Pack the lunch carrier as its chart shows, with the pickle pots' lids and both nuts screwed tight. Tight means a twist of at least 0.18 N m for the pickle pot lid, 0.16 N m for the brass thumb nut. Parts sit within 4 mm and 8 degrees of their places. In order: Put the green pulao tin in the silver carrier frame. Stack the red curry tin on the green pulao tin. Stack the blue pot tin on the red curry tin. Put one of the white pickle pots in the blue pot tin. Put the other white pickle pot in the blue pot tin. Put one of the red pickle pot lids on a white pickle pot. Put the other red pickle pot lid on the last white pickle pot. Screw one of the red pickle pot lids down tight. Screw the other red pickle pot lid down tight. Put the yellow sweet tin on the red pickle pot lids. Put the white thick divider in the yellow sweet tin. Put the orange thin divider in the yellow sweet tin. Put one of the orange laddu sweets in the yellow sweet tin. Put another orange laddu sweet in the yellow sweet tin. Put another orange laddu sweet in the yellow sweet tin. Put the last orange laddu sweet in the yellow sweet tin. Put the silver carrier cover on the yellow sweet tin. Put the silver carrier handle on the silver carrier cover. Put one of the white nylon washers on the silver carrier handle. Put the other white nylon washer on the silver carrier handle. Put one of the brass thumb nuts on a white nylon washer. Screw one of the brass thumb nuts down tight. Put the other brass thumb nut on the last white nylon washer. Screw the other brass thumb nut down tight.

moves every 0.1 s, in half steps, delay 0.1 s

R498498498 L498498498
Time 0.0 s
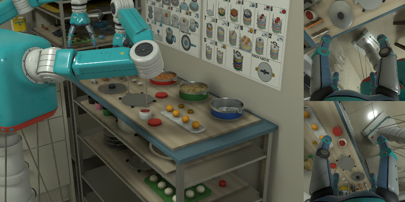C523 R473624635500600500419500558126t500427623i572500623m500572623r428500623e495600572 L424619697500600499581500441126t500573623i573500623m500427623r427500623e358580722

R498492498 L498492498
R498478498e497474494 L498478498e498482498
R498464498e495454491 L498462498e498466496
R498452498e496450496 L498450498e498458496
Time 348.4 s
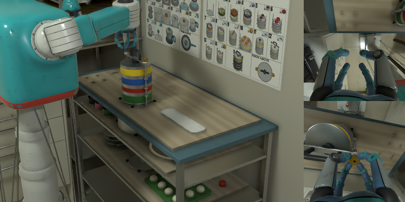C523 R470626703500600500506500600021t500483623i518500623m500517622r483500623e476577631 L409611733500600500597500476038t500526623i526500623m500474623r475500623e338553749

Ri492498497r506498498
R498500500t500506497i492498496r507498497
Rt500507497i490498496m500489495r508498497
Rt500508496i489498495m500488494r510498496
R500500500500508500500i489498495m500487494r510498495
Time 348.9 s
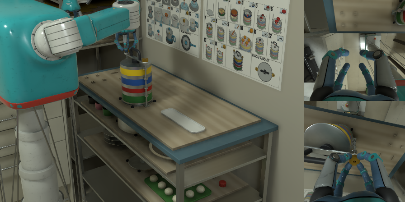C523 R470627703500600500506500600020t500483623i517500622m500517622r483500622e476577631 L409611733500600500597500476038t500526623i526500623m500474623r475500623e338553749

R500500500500550500500i489498495r510498495
R498500500500594500500i489498495r510498496
R498500500500614500500i489497495m500488494r509497496
R498500500500618500500i489497495r510497496e498508502
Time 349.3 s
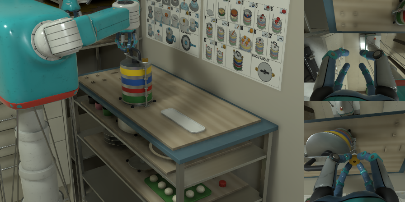C523 R470627703500600500551500586020t500483622i517500622m500517622r483500622e476577631 L409611733500600500597500476038t500526623i526500623m500474623r475500623e338553749

R500500500502618500500i489497495r510497495
R500500500502620500500i489497495r510497495
R500500500500620500500i489497495r510497495
R500500500500618500500i489497495r510497496
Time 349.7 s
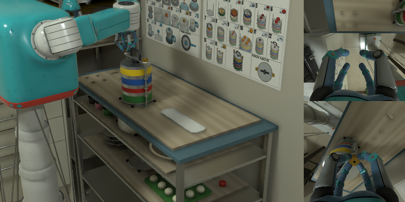C523 R470627703500600500599500514020t500483622i517500622m500517622r483500622e476578631 L409611733500600500597500476038t500526623i526500623m500474623r475500623e338553749

R500500500500618500500t500508496i489497495r510497496
R500500500502620500500i489497495r510497496
R500500500502620500500i489497495r510497495
R500500500500620500500i489497495r510497495
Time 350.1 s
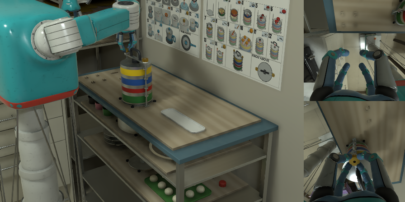C523 R470627703500600500574500432020t500483622i517500622m500517622r483500622e477578630 L409611733500600500597500476038t500526623i526500623m500474623r475500623e338553749

R500500500500620500500i489497495r510497495
R500500500500620500500i489497495r510497496
R500500498500618500500i489497495r510497496e500512498
R500500498500620500500i489497495r510497496
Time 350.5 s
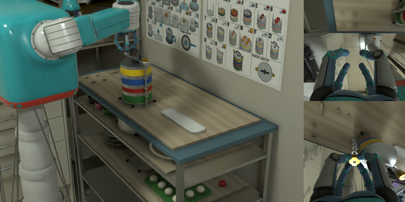C523 R470627703500600500493500400020t500483622i517500622m500517622r483500622e476579631 L409611733500600500597500476038t500526623i526500623m500474623r475500623e338553749

R500500500500620500500i489497495r510497496
R500500498500620500500i489497495r510497496
R500500498500620500500i489497495r510497496
R500500498500620500500i489497495r510497495
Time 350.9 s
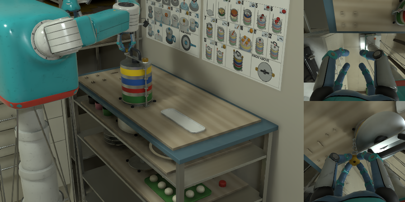C523 R470628703500600500418500443020t500483622i517500622m500517622r483500622e476579631 L409611733500600500597500476038t500526623i526500623m500474623r475500623e338553749

R500500498500620500500i489497495r510497495
R500500498500618500500i489497495r510497495
R498500498500618500500i489497495r510497496
R498500498500620500500i489497495r510497496
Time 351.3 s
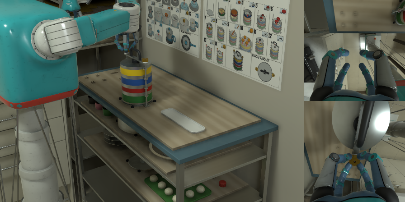C523 R470628703500600500404500528020t500483622i517500622m500517622r483500622e476579631 L409611733500600500597500476038t500526623i526500623m500474623r475500623e338553749

R498500500500620500500i489497495r510497496
R498500500500612500500i489497495r510497495
R498500500500570500500t500508497i489497495r510497496
Ri489497495r510497496
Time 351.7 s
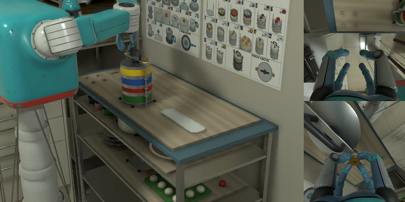C523 R470628703500600500455500589020t500483622i517500622m500517622r483500622e476579631 L409611733500600500597500476038t500526623i526500623m500474623r475500623e338553749

Ri489497495r510497496
Rt500509496i489497495r510497496
Rt500507497i492497497m500491496r508497497
Rt500502499i497499499m500497499r503499499
Rt500499500i501500500m500501500r499500500
Rt500498500i502500500m500502500r498500500
Rt500497500i503500500m500503500r497500500
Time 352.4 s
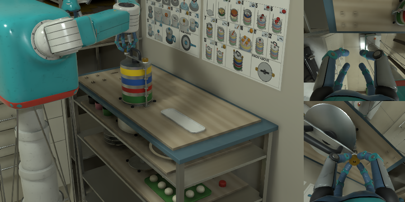C523 R470628703500600500459500591023t500482623i519500623m500518622r482500623e476579631 L409611733500600500597500476038t500526623i526500623m500474623r475500623e338553749

Rt500497500i503500500m500503500r496500500
Rt500497500r497500500
Rt500497500i502500500
R498494498i502500500m500502500r498500500
R500480498500502500500m500502501
